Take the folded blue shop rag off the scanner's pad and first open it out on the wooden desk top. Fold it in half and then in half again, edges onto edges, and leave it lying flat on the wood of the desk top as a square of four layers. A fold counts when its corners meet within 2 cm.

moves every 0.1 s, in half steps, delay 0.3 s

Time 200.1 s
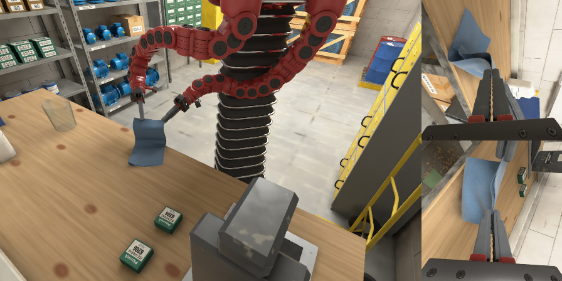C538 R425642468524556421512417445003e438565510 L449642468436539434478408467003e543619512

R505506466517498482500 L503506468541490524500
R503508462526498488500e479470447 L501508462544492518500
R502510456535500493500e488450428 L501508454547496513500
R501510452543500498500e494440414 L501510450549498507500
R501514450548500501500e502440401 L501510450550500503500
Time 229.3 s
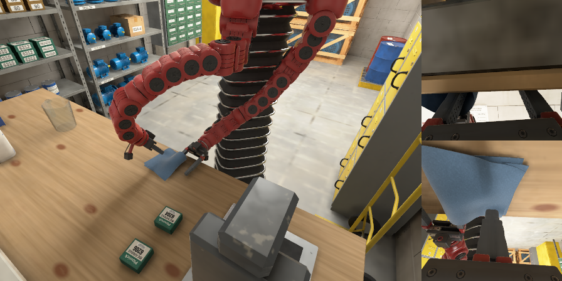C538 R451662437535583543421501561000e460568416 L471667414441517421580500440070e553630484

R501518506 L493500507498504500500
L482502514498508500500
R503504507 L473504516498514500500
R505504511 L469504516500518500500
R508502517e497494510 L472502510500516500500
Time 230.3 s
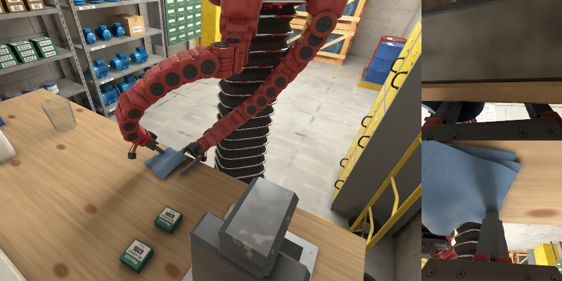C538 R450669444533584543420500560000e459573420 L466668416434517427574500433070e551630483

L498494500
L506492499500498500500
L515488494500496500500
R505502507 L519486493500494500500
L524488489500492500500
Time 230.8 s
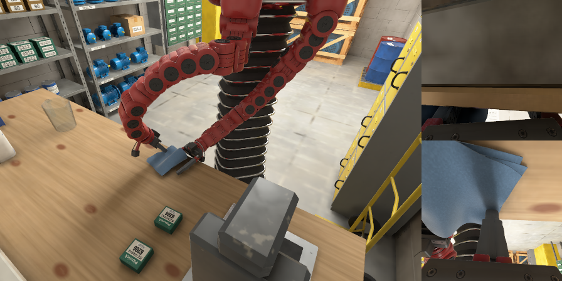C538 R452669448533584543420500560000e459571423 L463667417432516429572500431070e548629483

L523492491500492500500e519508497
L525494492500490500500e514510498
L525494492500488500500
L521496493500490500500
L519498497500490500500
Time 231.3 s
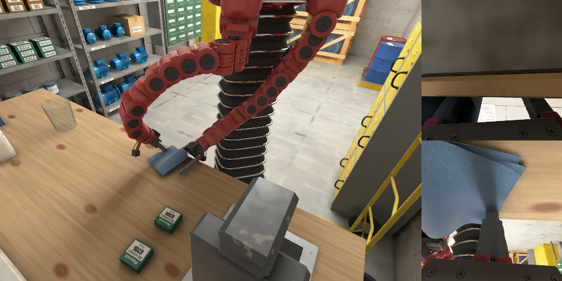C538 R453669448533584543420500560000e459571423 L466666415434517427574500433070e551629482

L518502499500490500500
L518502499500490500500
L514502500
hold
hold
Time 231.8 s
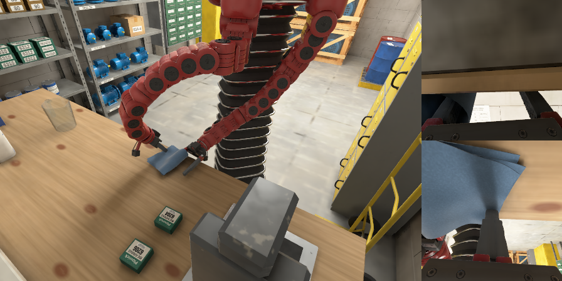C538 R453669448533584543420500560000e459571423 L470666414439517422579500438070e553631483

hold
hold
L502500500
R503500505 L502506500
R504488503 L502508502
R505474497 L502508502
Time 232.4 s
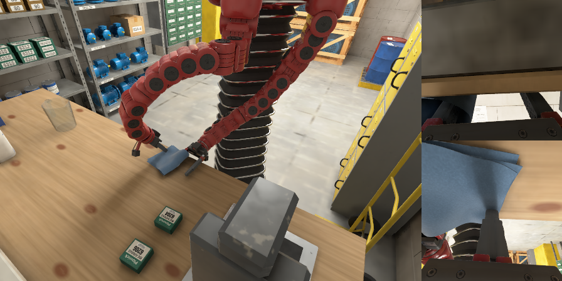C538 R453669448533584543420500560000e459571423 L472667413442517421581500441070e553631484

R506460487 L502506502
R508452473
R510450447502502500500
R511454423504502499500e508476447 L502500502
R510462404504504499500
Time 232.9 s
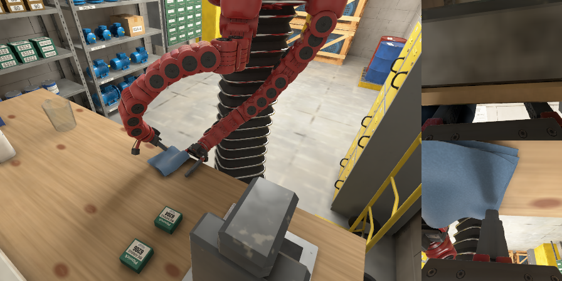C538 R453666447533584543420500560000e460569423 L472668413442517421581500441070e551631484

R509472398
R506482402
R509488408
R504492414
R503494422
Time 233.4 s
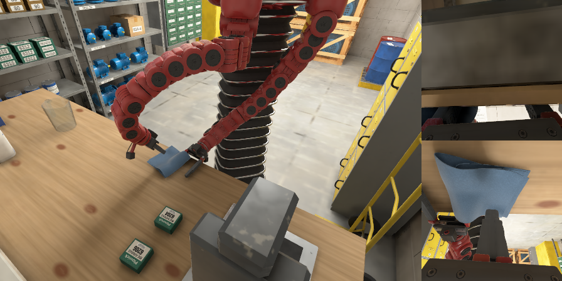C538 R454658431533583544421499562000e463564414 L472669413442517421581500441070e551631484

R502498444
hold
hold
R502498498
hold
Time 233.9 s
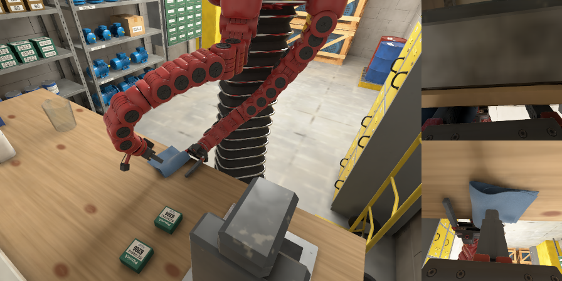C538 R454657416534583544421499562000e465569405 L472669413442517421581500441070e551631484

hold
R478502513498502502539 L502496502
R454508524497504506500 L502492502
R439514532497506508500e463528533 L501486504
R439518532497506508500e457526532 L499480506
R450520521497506508500e460522525 L497476508
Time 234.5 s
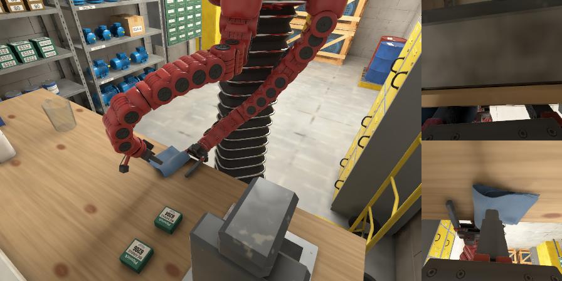C538 R453658416534583544422499562005e465570404 L472669413442517421581500441070e551631484

R464522513e467528519 L493474509
R477526505e477534517 L492478511
R486528500e482542516 L495482509
R490532499e485552518
R497532493e491554517 L499490506
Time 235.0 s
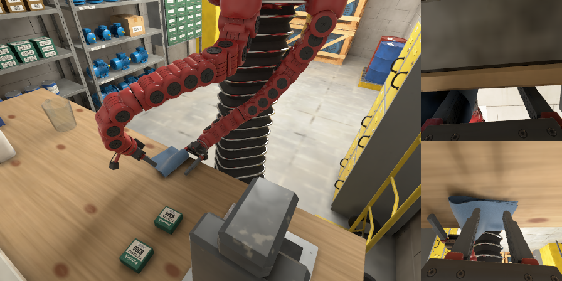C538 R443661420532585541424497565039e458574410 L471666414442518421581500441070e553631484

R501524494
R506516499
hold
hold
hold
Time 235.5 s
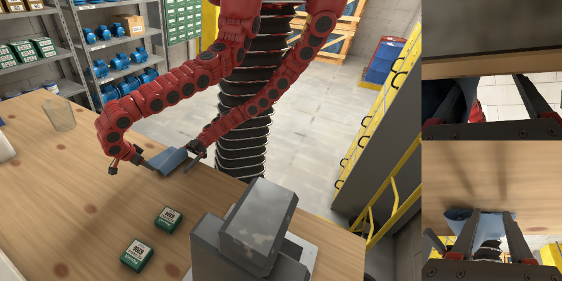C538 R441667419532585542424497565039e456583413 L470664415442518421581500441070e553631484

R502496502
hold
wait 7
R506496501498500500515e496494497 L504490503493500505500
R508496499498500498500e490484497 L504484503486500510500
R508496497e484476496 L504480503480498513500
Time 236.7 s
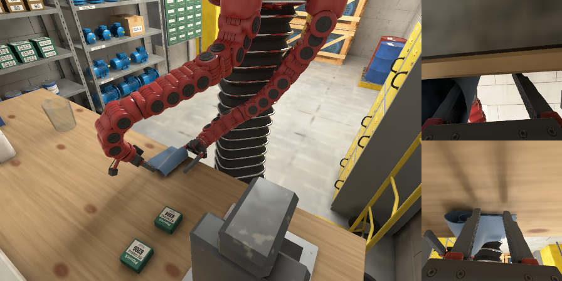C538 R441668418532585541424497565039e456584413 L470664415442517421581500441070e553631484

R508494497496500497500e484474496 L501480506480500515500
R508496499e488480498 L499478508478500515500
R508494497496500497500 L496480512480502515500
L494482513486504512500
hold
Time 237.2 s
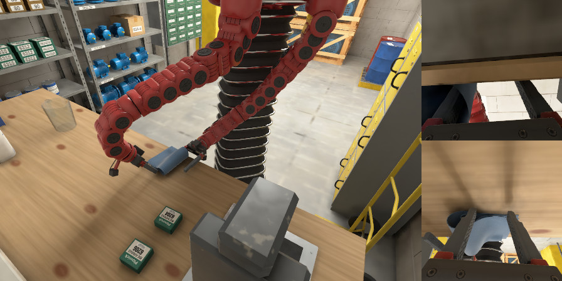C538 R442668418533585540424498565054e454581412 L471662414442506419581500441070e550630486

hold
hold
hold
hold
L502496502
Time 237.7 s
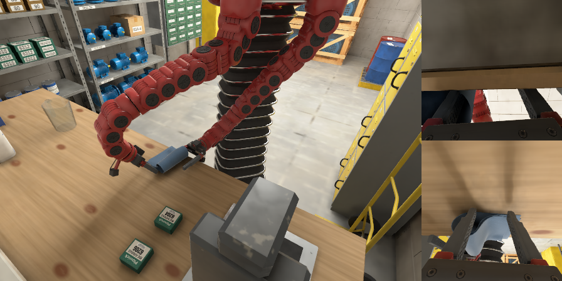C538 R443668417534586539424500565054e453578412 L470660416440496420580500440070e544628486

hold
hold
R504496503
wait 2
L504496503
hold
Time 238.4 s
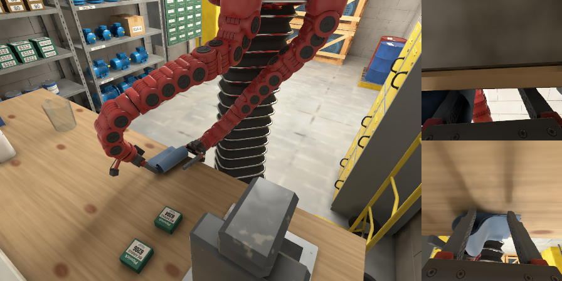C538 R443668417534586539424500565054e453578412 L469660416440496420580500440070e544628486

hold
R502498502
R503498505502502500493
R507500509506506499500e501528510
R514500514508506497496e501530510 Le492494499
R521500521511506495500e499526508
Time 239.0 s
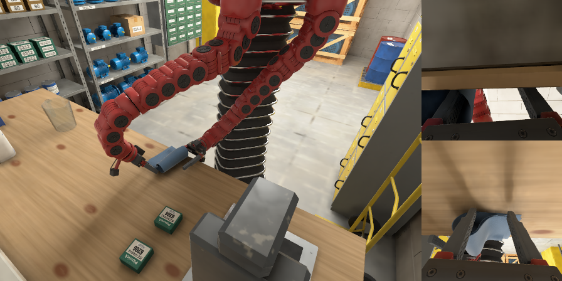C538 R443668417534586539424500565054e453578412 L470660416440496420580500440070e544628486

R527500524511504494500e499516506
R527500526507502493500e497504504 L504494503e508506499
R523500523503500492500e495500505 L504490503e517512496
R518500517497500492500e494504511 L504488503e523514493
R511502510495500493500e494512513 Le521514493
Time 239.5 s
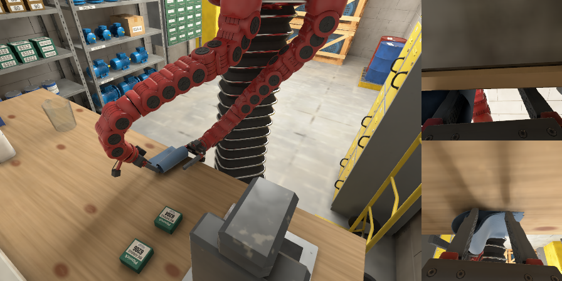C538 R446668419536583542426498567046e453581412 L470660416440496420580500440070e544628487

R505502507e494512511 L504490501
R503500505497500495508e494514511
R506496501497500495500e495508507
R508496497497500495512e497506506 L504496503498500500500
R511496494495500495500e500504502 L504498503
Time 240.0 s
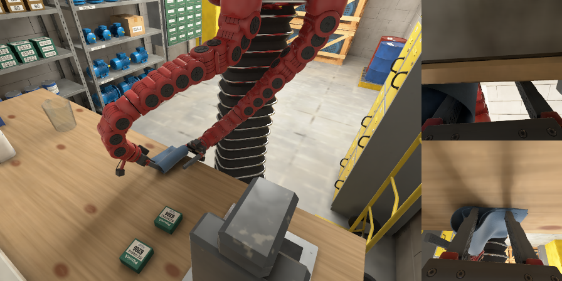C538 R448669422540581542426501567046e452580414 L470659416440497420580500440070e548631486

R513496492496500497509 L504502501500500498500
R513496492496500497500 L504504499
R513496492498500498508 L506506499502498498500
R513498494 L507506497502498498500
R511498495 L506506499504498499500
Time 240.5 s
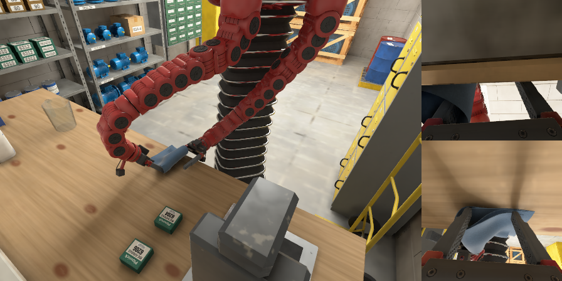C538 R449669421542581540426505568072e451580414 L470659416440497420580500440070e549632486

L506504499
L506504501502498498500
hold
hold
hold
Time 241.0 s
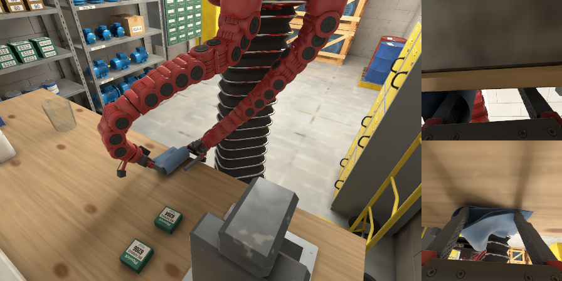C538 R451669419543581540426506567079e452579413 L471661415441499419581500441070e549632486

hold
R494496497495500505500
R489494492492500511500
R488492486490500515500
R489488478490502515500
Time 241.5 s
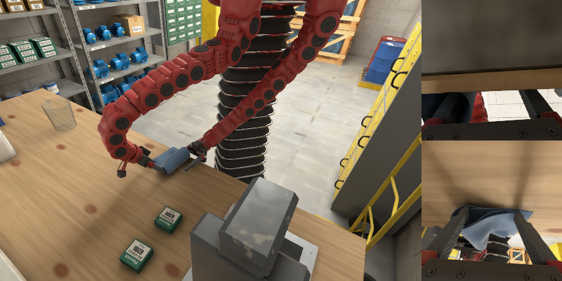C538 R451669419543581540426506567079e452579413 L471661415441500419581500441070e549632486

R498486471494502511500
R505486464497504508500
R513484451501504506500e531510470
R518484444503506505500e549534469
R518486456e548542473
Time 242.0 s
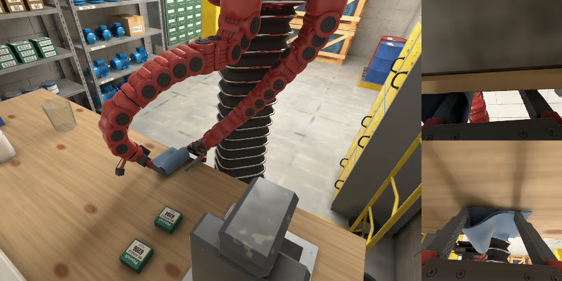C538 R450668416537586536427503568080e452572411 L471661415441500419581500441070e549632486

R512488475504504503500e537534485
hold
R502494500 L502496502
hold
hold
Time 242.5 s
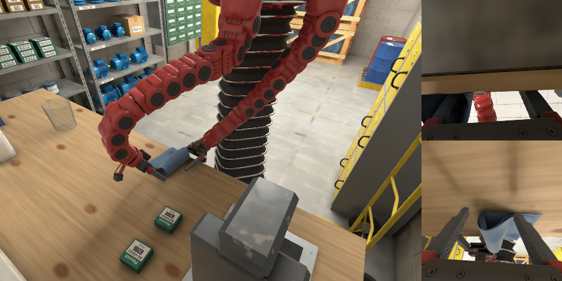C538 R452665407536586536429501570080e458575406 L471661415441500419581500441070e549631486

R484494510500496500493
R471488518500494500500e483516518
R461486535500492500500e477504523
R462488553500490500493e473486520
R466492580502488500500e468464524
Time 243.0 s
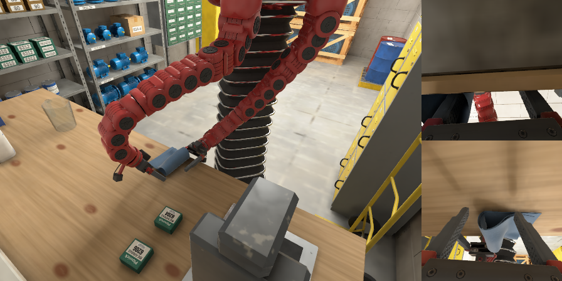C538 R451665407536586537428500570078e459576406 L471661415441500419581500441070e549632486

R471494605502488498493e465454535 Le500500500
R474494622502488498500
R483498633502490498493
R500502625e479474560
R518510612502496498493e501492551
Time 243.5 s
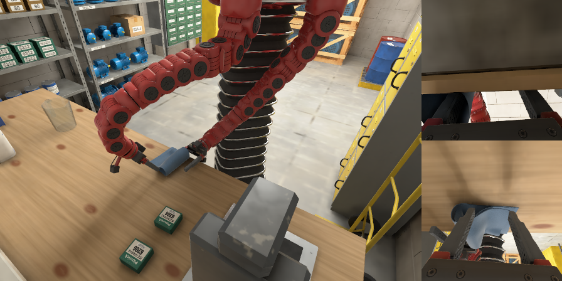C538 R444664419533586540424500565059e454572410 L471661415441499419581500441070e548630486

R537520592503498496500e521512539
R546524575503498496493e538528528
R542524557e540532518
R529520538502500500493e535530509
R517514525e520522505
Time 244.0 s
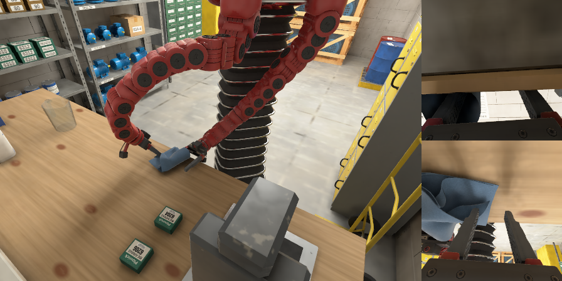C538 R445666441533585542422500562039e451567420 L471661415441499419581500441070e548631486

R508510513502500502493
L502502500502502498500
R501504506500498500493 L505508497507502497500
L507514491511504494500
R499504504500500502493 L507520491513506492500
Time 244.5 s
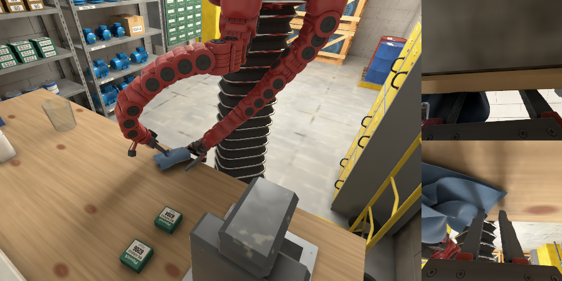C538 R450669447534584542422500562024e456571423 L471661415441500419581500441070e548631486

L510520489514506490500
R499504506502500502496 L509522491514504490500
R499504506502500502500 L512520490512502490500
R499504506502500502497 L510516489511502492500
L512516490509502493500
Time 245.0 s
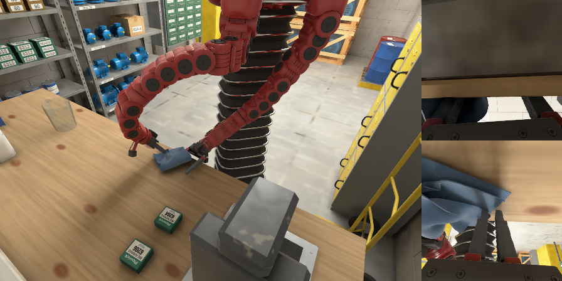C538 R450669447534584542422501562007e456571423 L472665413439508421579500439071e553633484

L512510490507500495500
R499502504
L506504499
hold
hold
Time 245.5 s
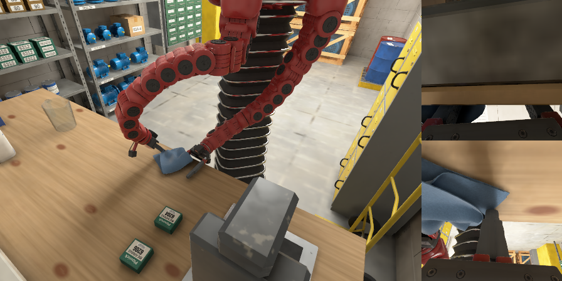C538 R450669447534584542422500562000e456572423 L474668411439517423579500438071e557635481

R493498505
R483494506
R464488499
R447480488499504504500
R431472472497508504500
R425468457495512503500
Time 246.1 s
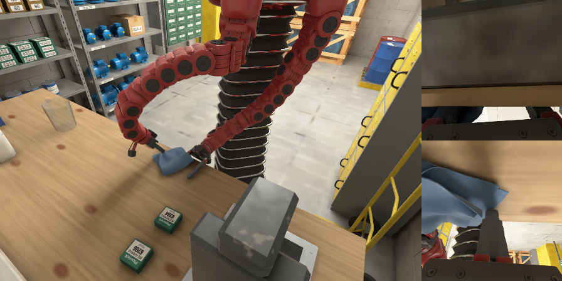C538 R449669447534584543422500562000e456572423 L474668411439517423579500438070e557635481

R426466437493516507500
R442468423491520507500e470518498
R470474411491522507500e479504489 Le498498498
R497482407493522507500e481486477
R520488404495522505500e494486471 Le496494499
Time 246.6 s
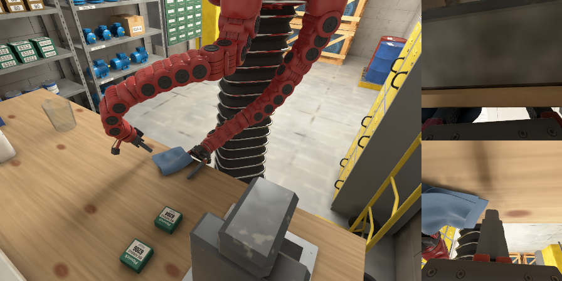C538 R434664439534586538427499568000e450575423 L474668411439517422579500438070e557635481

R534492406495522503500 L502496502500500500500
R529494427
hold
L502496502
hold
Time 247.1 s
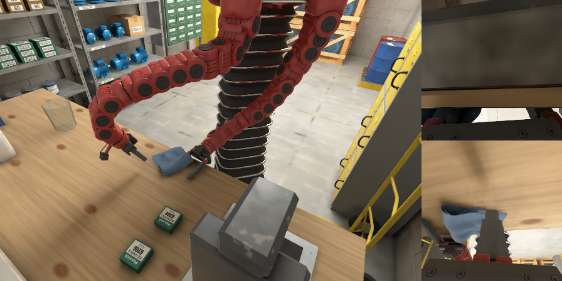C538 R436662423536588531436499577000e449573418 L474669411439517422579500438070e558635481

L502496502
hold
R506494501
R526486500500494500500e529492482
R549476497500488500500e551470467
R572470492502480500500
